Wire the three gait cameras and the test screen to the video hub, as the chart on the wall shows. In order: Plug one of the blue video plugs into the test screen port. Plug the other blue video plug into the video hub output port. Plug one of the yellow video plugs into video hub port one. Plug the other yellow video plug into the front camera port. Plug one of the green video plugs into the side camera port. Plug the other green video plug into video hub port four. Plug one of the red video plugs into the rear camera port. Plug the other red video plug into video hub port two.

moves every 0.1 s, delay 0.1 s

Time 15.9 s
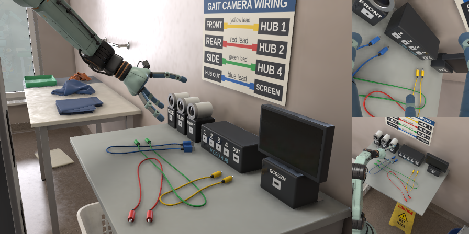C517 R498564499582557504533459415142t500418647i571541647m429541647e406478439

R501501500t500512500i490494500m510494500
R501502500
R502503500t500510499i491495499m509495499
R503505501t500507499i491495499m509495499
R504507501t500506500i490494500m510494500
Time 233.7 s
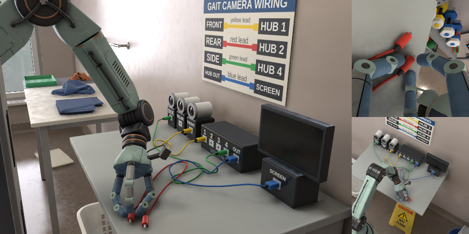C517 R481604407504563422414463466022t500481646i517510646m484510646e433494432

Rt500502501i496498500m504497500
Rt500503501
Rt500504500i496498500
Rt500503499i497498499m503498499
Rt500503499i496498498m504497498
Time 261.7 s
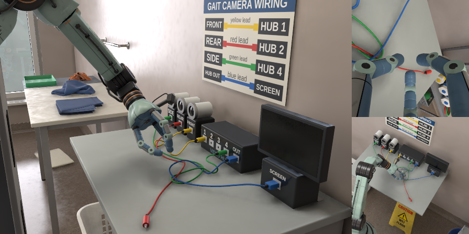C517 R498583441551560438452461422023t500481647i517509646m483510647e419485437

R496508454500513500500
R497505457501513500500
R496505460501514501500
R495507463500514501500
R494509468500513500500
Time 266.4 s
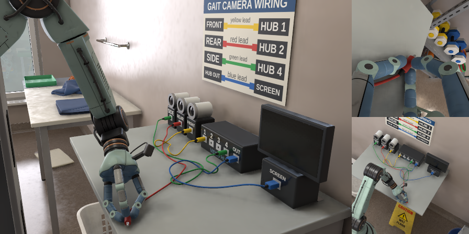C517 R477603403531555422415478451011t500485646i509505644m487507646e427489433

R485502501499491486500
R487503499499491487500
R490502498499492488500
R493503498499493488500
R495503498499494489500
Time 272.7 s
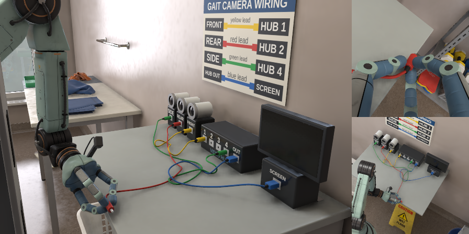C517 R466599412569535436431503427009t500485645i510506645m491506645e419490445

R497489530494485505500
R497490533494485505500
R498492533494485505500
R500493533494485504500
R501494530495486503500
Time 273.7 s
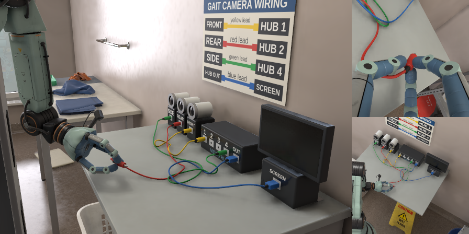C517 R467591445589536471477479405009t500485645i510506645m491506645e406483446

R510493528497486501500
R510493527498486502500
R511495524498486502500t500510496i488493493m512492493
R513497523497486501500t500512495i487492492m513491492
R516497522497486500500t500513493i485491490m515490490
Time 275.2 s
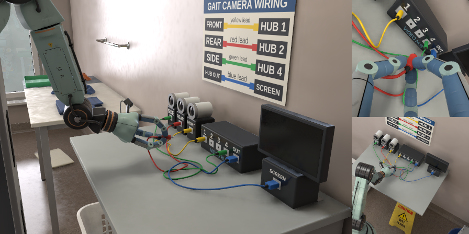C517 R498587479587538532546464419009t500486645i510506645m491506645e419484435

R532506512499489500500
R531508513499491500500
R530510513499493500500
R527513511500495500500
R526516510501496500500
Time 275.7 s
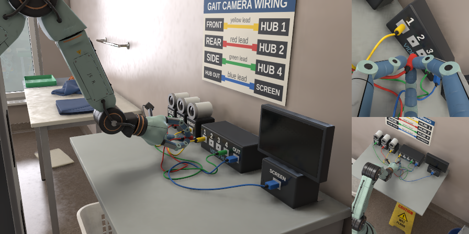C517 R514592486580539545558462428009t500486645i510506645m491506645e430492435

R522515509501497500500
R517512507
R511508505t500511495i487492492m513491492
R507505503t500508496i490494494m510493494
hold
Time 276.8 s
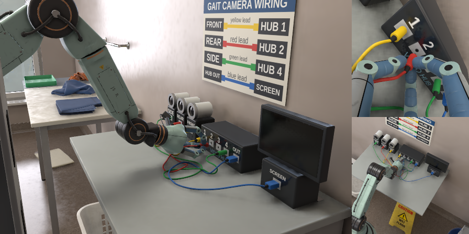C517 R524598491579538549561462431009t500485646i510506645m491506645e436500437

R500500501501498497500t500507497m508494496
Ri492495496
hold
hold
R501499500m508495495
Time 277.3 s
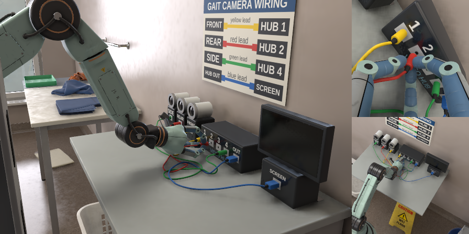C517 R524598491579535551562461431010t500485646i510506645m491506646e437501437

R502499500
R502499500
R502500499
hold
R500500500
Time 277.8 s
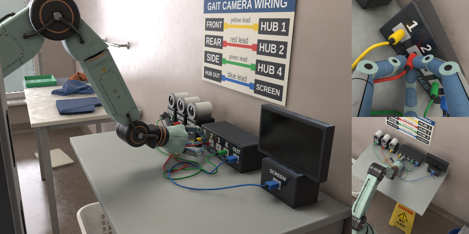C517 R525598491579535551562461431010t500485646i510506645m491506645e437501437

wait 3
R501500500
R501500501501501499500
R501500501
R501501501500502499500
R501501502500502498500
R501500502
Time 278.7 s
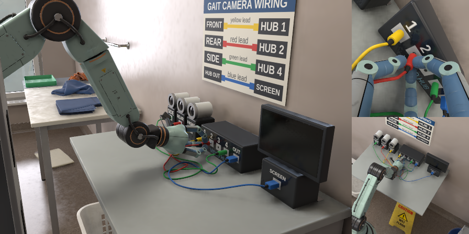C517 R525598491580533549559461430009t500485646i510506645m491506645e437502438

R501500502501501499500
hold
R501500501t500509496i490494494m510493494
Rt500510495i489493493m511492493
hold
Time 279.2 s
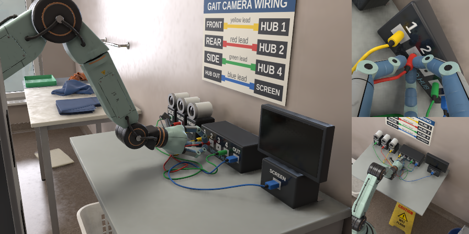C517 R525598492581532549558460429009t500485646i510506645m491506645e437503438

Rt500512495i487492492m513491492
Rt500515492i483490488m518489488
R502500501t500516492i482489488m518489487
R503500501
R503500501
R504500501
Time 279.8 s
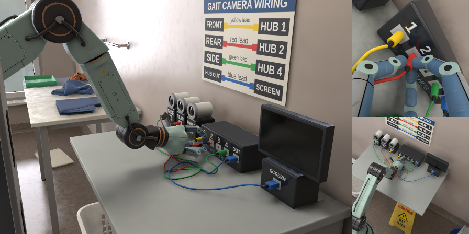C517 R526598492581532549558460429008t500486646i509506645m492506645e437503438

R505501501
R505501502
R506501502
R507501503
R507501503
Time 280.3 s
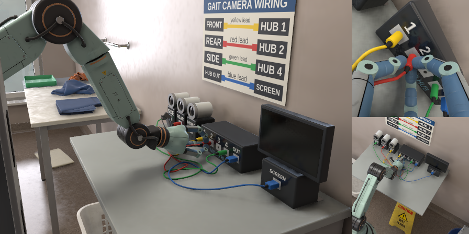C517 R526598492581532549558460429008t500485646i510505645m492506645e438504438

R507501503
R506501503
hold
hold
hold
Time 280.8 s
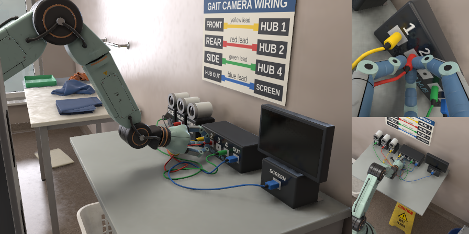C517 R527598492581532549558460429008t500485646i509506645m492506645e438504439

hold
hold
R504501501
R502500501
R501500501
R500500500
R500500500
hold
Rt500514493i484491490m516490490
Rt500513494i486492491m514491491
Rt500511495i488493493m512492493
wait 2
Rt500507496i493495495m507495495
Rt500500499i501500499m498500499
Rt500495500i507504501m492503501
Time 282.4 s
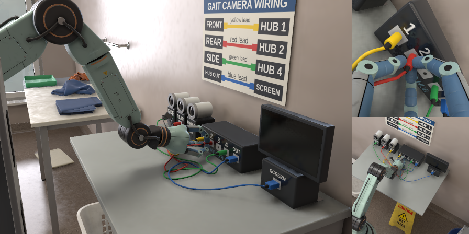C517 R527598492581531549558460429010t500484646i510506645m490507645e438504439

Rt500495501i508505502m491504502
Rt500495501i508504502m492504502
Rt500498501i503502501m497502501
hold
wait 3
R500498500
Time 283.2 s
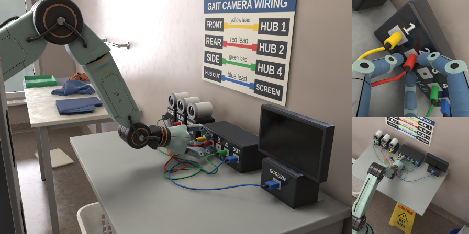C517 R527598492581532549558460429026t500479647i518511647m482510647e438504439

R499496499
R498494498
R497491497
R496487497500500501500
R495485498499500502500
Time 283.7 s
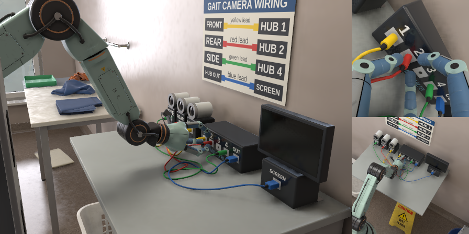C517 R526594491581532549558461429026t500479647i518511647m482510647e436500437

R494484498499500502500
R494484497499500503500
R495486497498500503500
R496489498498500503500
R497493500
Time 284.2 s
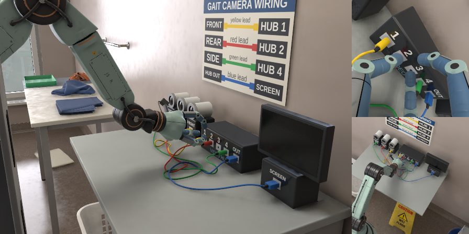C517 R523586490580537548560462430026t500479647i518511647m482510647e430492434

R498497500
R500499500500500501500
R500499500
hold
hold
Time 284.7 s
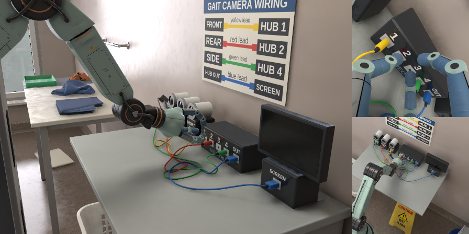C517 R522585490579538548561462430026t500479647i518511647m482510647e429491433

R500500502
R499501504499500499500
R498501506498501498500
R498501509
R498502512498501498500
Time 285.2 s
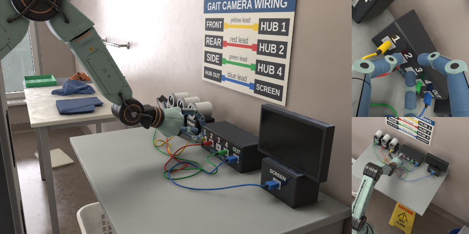C517 R522586492580538547559460430026t500479647i518511647m482510647e429492435

R497503514497502497500
R497504514
R498505513498501498500
R499506511498501498500
R498507510498501498500
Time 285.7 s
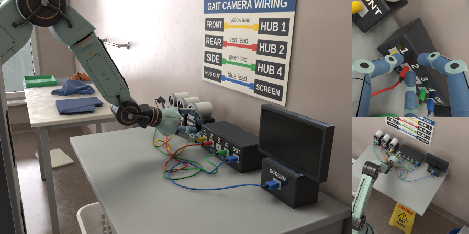C517 R521588499583536543556455431026t500479647i518511647m482510647e428495441

R500507507499501499500
R502507505
R502509503
R502512502
R503512502
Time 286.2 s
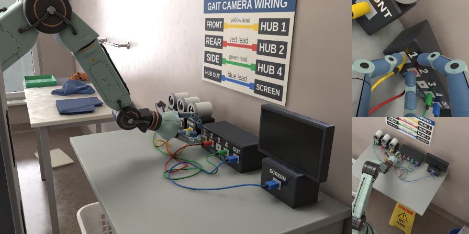C517 R521593502583536542555454431026t500479647i518511647m482510647e430499444

R503512502
R502510501
R502508501
R502507500m498499500
R502506500
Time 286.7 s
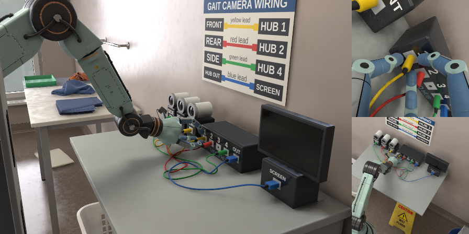C517 R522597502584536542555453431024t500479647i518511647m485511646e432502445

Rm496499500
Rm495499501
Rm494499501
Rm493499502
R501502500500500500500t500506500i496497500m499497502
R501502500499500499500m501497501
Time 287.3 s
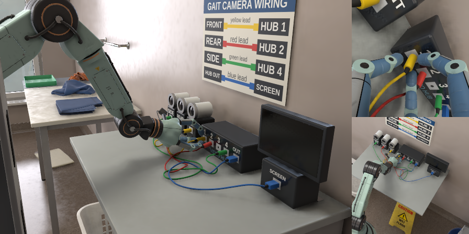C517 R522598502584536541555453431024t500479647i518511647m485510646e432503446

R501501500496500498500t500506500i496497500m502497501
R501501501492500496500t500506499i496497500m503496500
R501501502488500494500t500501499i496498500m503497500
R501501502486500493500t500505498i496498498m504497498
R501501502487500493500t500512494i487492492m513492492
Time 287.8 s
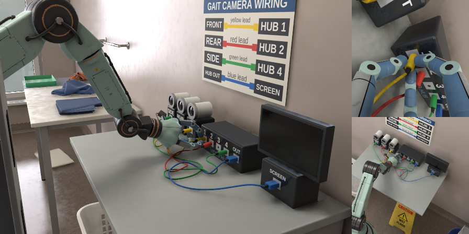C517 R522598502586536536551440438012t500486647i512507647m488507647e432504448

R501501501490500495500t500519490i479487485m522488485
R501500500494500497500t500521488i476485482m525486481
R501500500497500499500t500521488
hold
hold
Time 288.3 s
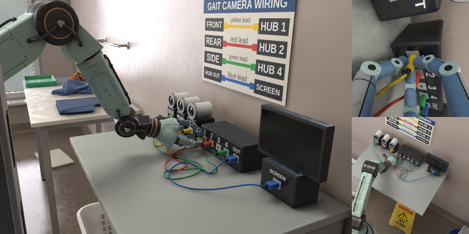C517 R522598503589534532546429447008t500489646i510507645m489506646e431505449

R501501500
R502501500
R503501501500500500500
R504501501
R505501502
R506501502
R506502502
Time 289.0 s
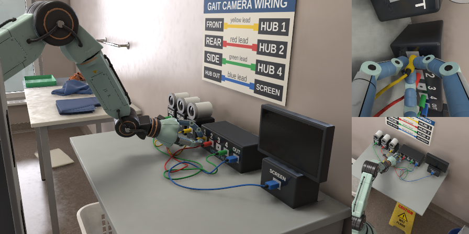C517 R523598503589534532546429447008t500489646i510507645m489506646e431505450

hold
Rm525486481
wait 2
R506502503
R505502502
hold
R503502501t500521487i477484482m526486481
hold
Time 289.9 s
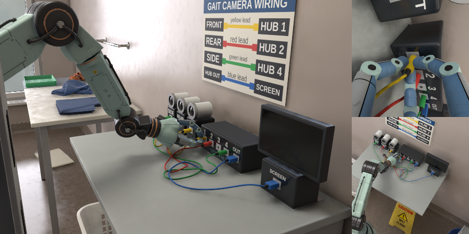C517 R523598503589534532546429447008t500489646i510507645m489506646e431505450

R502501500
hold
Ri476484482
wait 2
R502501501t500511494i487491492m514492492
Rt500499500i499500500m501500500
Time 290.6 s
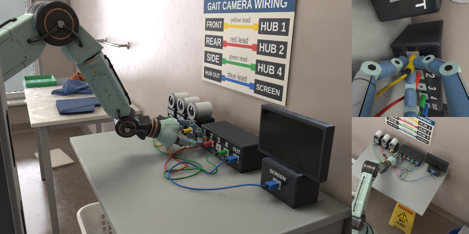C517 R523598503589534532546429447008t500488646i510507645m489506646e431505450

Rt500498500i502501500m498501500
Rt500496500i504502500m497502500
Rt500495500i505502500m496503500
Rt500494500i506502501m495503500
Rt500496500m495503500
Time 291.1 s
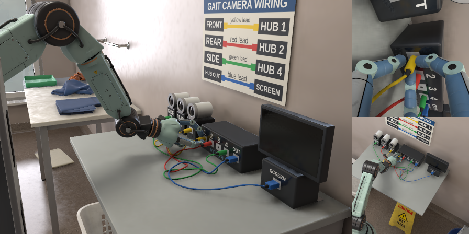C517 R523598503589534531546429447020t500482646i516510646m485509646e431505450

Ri502500501m495503501
hold
hold
hold
hold
Rm497501501
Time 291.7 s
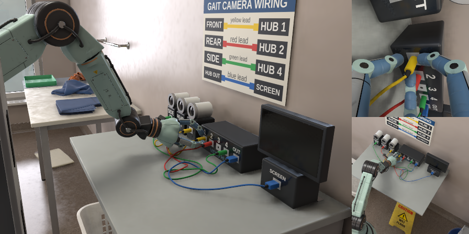C517 R523598503589534532546429447024t500480646i518510647m482510646e431505450

R499499500
R499497500
R499495500
R498493500m499501501
R498491501502500501500
R498489501504500502500m502499500
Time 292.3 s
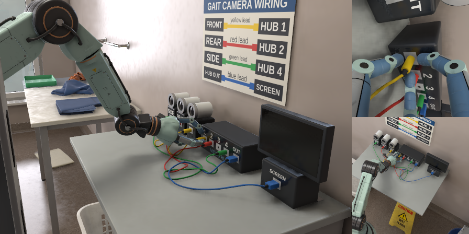C517 R522596503588534532546429447026t500480646i518510647m480511647e430503449

R498488500506500503500
R498490499507500503500m502499499
R500494498507500503500
R501495496506500503500
R502496492505500503500
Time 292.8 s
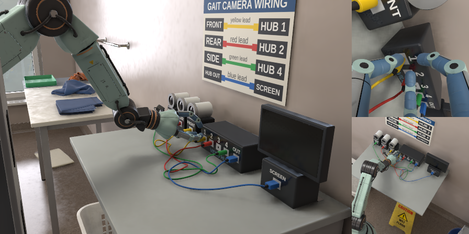C517 R522591503587535536550438439024t500480646i518510647m483510647e429499446

R503496489505500503500
R504496488506500503500
R505497488506500503500
R506498487506499503500
R506499487506500503500
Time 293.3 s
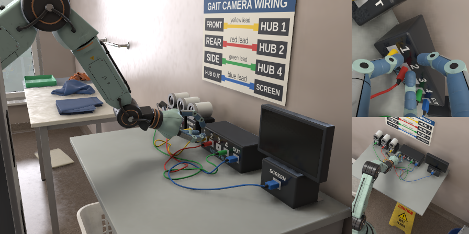C517 R524589497585536539553448433024t500480646i518510647m483510647e430496441

R505499487506500503500
R504499490507500503500
R503500493508500503500
R503503496509500504500
R503507498510500504500
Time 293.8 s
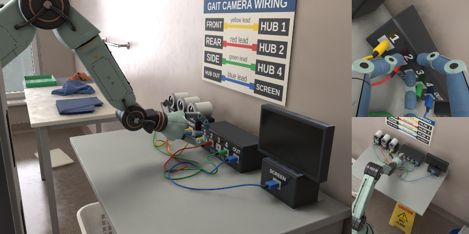C517 R526589492582535544556461427024t500480646i518510647m483510647e432496437

R503509498510500503500
R503509498508500503500
R502507499506500503500
R501505500505500502500
hold
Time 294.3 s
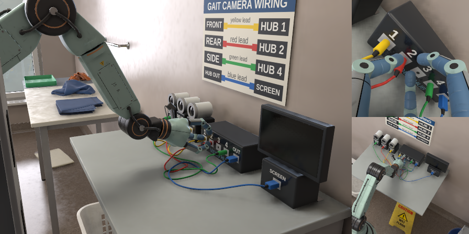C517 R527593491580534549558476422024t500480646i518510647m483510647e436499436

hold
hold
R501501500501500501500
R501501500502499502500
R501501499504499504500
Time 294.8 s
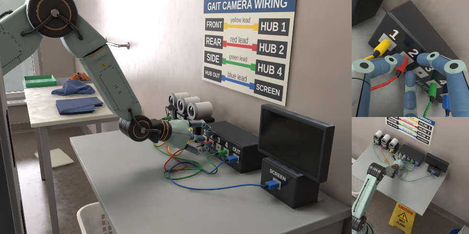C517 R527594491579534551559479422024t500480646i518510647m483510647e436500436

R501500498507499507500
R501501498508498509500
R502502498509498509500
R502503498509498508500
R501503500507498507500
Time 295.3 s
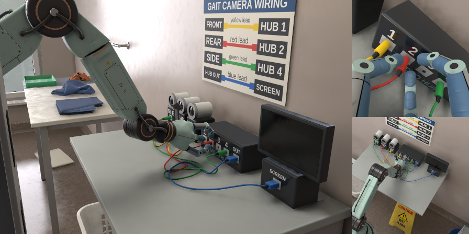C517 R528595491573537558563500422024t500480646i518510647m483510647e438500433

R500503500505499505500
R500504500504500503500
R499504501503500502500
R499504502502500501500
R499504503
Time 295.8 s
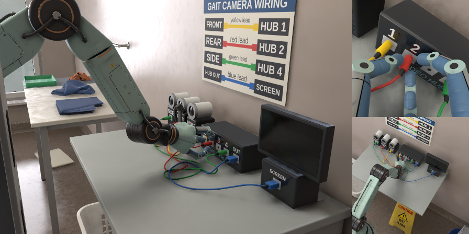C517 R528597491570537561563509423024t500480646i518510647m483510647e440501432

R499504503501500500500
R499503502
hold
hold
hold
Rt500509500i495498500m504498500
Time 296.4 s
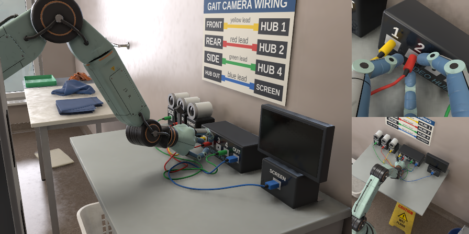C517 R527598492570537561563510423024t500480646i518510647m483510647e440502433

hold
Rt500504500i495497500m504497500
Rt500499500i495497500m504497500
Rt500501499i499499499m501499499
Rt500509496i492495495m508495495
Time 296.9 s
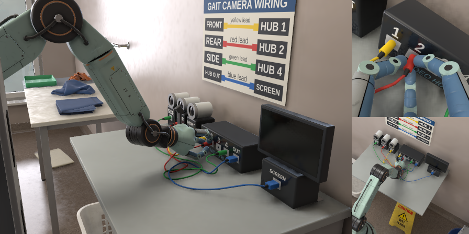C517 R527598492570536561563510423013t500485647i511507647m486508647e440502433

Rt500514493i486492491m514492491
Rt500515493i486491491m516491491
Ri487492492m515491491
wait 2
Rm514490491
hold
R499500501t500514493i486491491m516489490
Rt500516491i484490489m518488488
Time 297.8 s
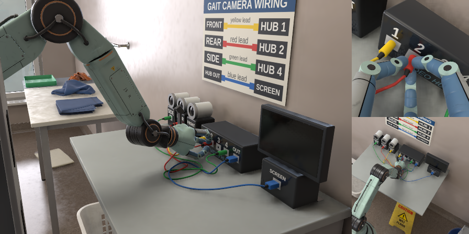C517 R527598492570536561563510423009t500488646i509506645m488508646e440502433

Rt500514493i486491491m516489490
Rt500513493i488491492m514490491
hold
Rm514489491
Rt500514493i487490491m515489490
Rt500515491i485489489m518487488
R500500501500501500500t500517490i483488487m520486486
R500500502500502500500t500518489i482487486m521486485
R501501503500502500500
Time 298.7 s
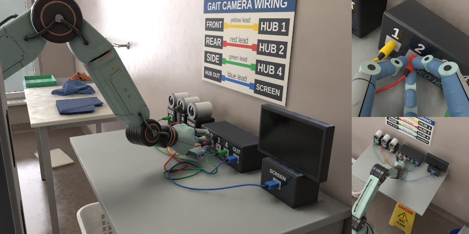C517 R527598493571536561562509422009t500488646i509506645m488508646e440502434

R502501503500502501500t500518490i482487487m521485485
R503501503500502501500
R504501504
R505502504499501500500
hold
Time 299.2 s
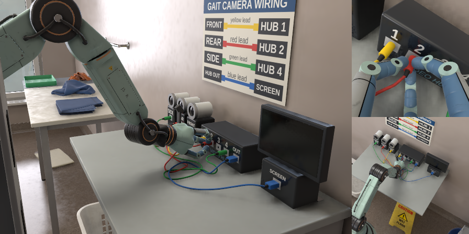C517 R528597493573537558559510420008t500488646i509506645m488507646e439503435

R505502503500500500500
hold
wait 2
R504502503
R503502503
R502502502
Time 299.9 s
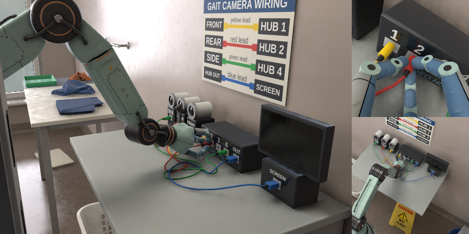C517 R528598493573536558559509420008t500488646i509506645m488507646e439503435

R501501501
R500501501
R500501500
R499501500
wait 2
Rt500510495i491493494m511492493
Rt500499500i499500500m501500500
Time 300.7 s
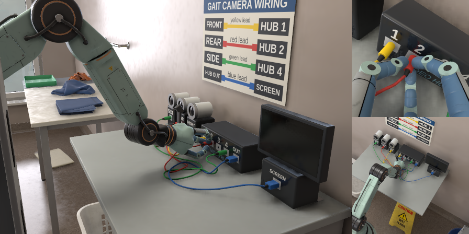C517 R528598493573536558559509420009t500488646i509506645m488508646e439502435

Rt500498500i502501500m498501500
Rt500496500i503502500m496502500
R500500500t500493500i506503500m494503500
Rt500493500i507504501m494502500
Rm497501500
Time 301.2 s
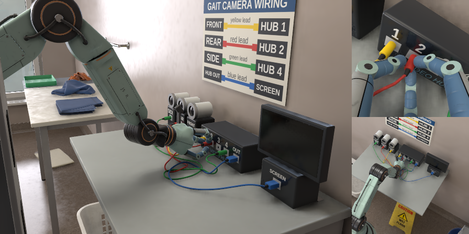C517 R527598493573537558559509420020t500481646i514508645m483510646e439502435

hold
hold
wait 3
R500499499
hold
R500497497
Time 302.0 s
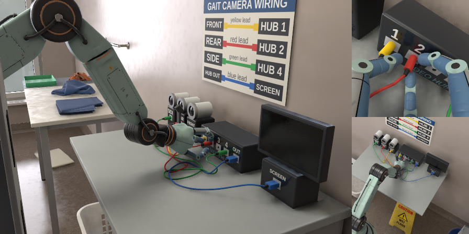C517 R527597493573537558559509420027t500478646i518511646m481511646e439502434

R500494496
R500490495499500499500
R499486495496500498500
R499485495494500497500
R499486495492500496500
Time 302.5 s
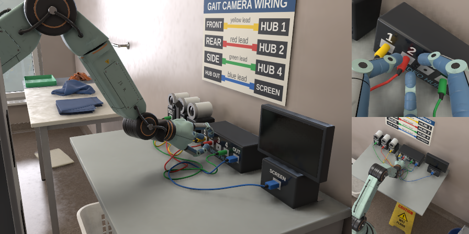C517 R527592490574537556559504419027t500478646i518511646m481511646e436497432

R500488494491500496500
R501490493492500496500
R502492492492500496500
R503493490492500495500
R504493488492499495500
